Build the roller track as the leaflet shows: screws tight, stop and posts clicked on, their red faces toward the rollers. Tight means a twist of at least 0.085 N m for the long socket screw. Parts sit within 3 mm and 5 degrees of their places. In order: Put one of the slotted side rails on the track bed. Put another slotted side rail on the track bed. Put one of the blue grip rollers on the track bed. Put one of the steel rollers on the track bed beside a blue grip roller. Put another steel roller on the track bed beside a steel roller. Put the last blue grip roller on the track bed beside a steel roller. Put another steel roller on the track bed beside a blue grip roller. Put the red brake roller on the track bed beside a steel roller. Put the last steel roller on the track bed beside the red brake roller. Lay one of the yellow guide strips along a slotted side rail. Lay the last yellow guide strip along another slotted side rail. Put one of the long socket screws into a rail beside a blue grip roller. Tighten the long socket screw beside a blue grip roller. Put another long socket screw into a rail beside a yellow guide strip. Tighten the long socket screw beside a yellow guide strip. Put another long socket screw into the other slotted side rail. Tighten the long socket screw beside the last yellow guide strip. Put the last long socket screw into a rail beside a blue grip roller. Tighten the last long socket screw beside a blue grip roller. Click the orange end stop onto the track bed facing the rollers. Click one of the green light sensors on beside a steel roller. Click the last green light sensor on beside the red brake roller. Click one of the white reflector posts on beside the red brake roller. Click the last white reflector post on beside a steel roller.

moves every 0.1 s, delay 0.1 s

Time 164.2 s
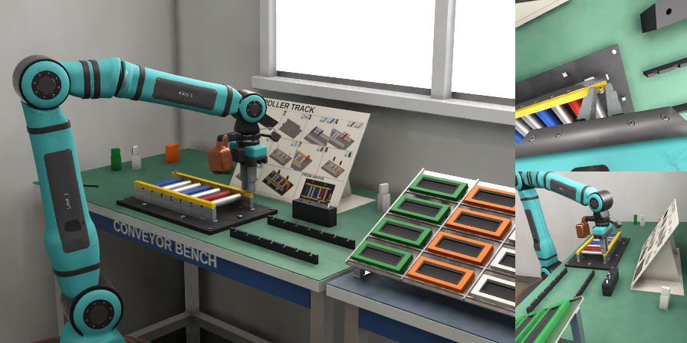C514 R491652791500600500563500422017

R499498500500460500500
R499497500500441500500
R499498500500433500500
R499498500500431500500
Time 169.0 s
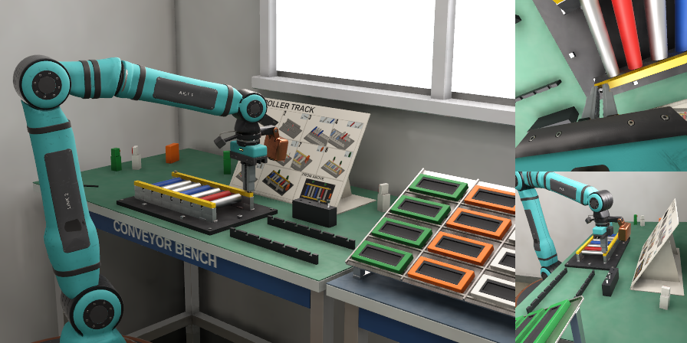C514 R491652791500600500448500585008

R499499500500569500500
R499499500500569500500
R499499500500569500500
R499499500500569500500
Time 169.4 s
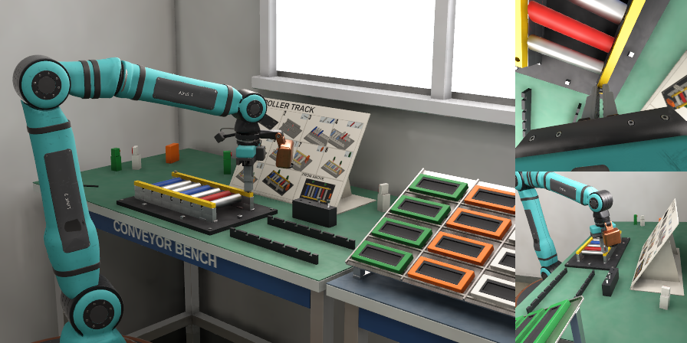C514 R491652791500600500528500596008

R499499500500569500500
R499499500500569500500
R499499500500569500500
R499499500500570501500
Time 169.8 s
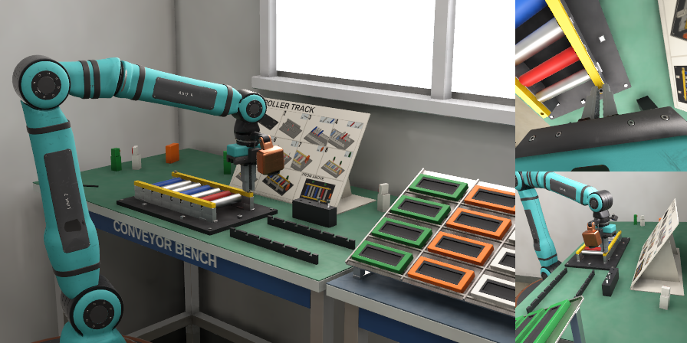C514 R491652791500600500589500545008

R499499500500570501500
R499499500500570501500
R499499500500569500500
R499499500500565500510
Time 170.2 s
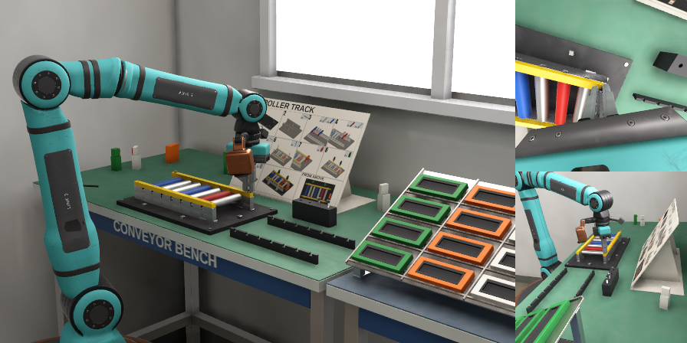C514 R491652791500600500593500464008

R499499500500546500500
hold
hold
R499499499501497500500
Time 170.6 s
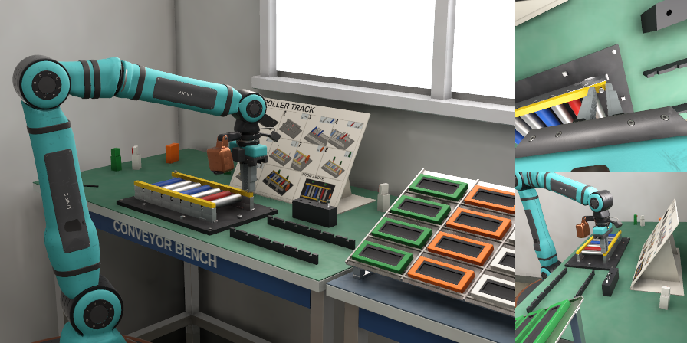C514 R491652791500600500564500423018

R499499499500477500500
R499499500500455500500
R500499500500438500500
R500499500500432500500
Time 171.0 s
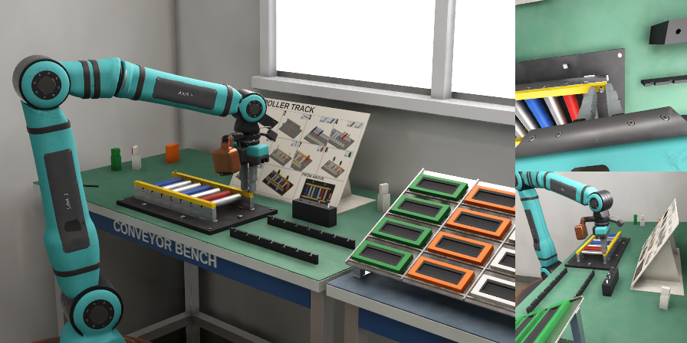C514 R491652791500600500584500446018

R499499499500431500500
R499499500500430500500
R499499500500430500500
R499499500500430499500
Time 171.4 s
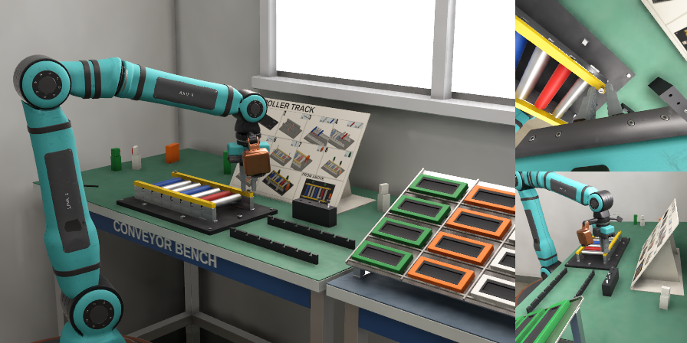C514 R491652791499600500597501526018

R499499499500431499500
R499498499501431499500
R499499499500431500500
R499499500500431500500
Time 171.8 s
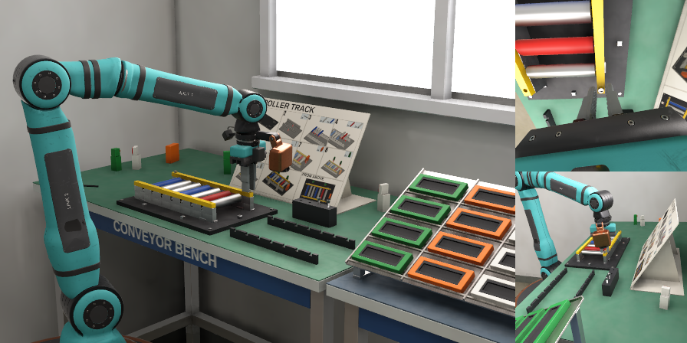C514 R491652791500600500546500589018

R499499500500431500500
R499499500501431500500
R499499499501431500500
R499499499500430500500
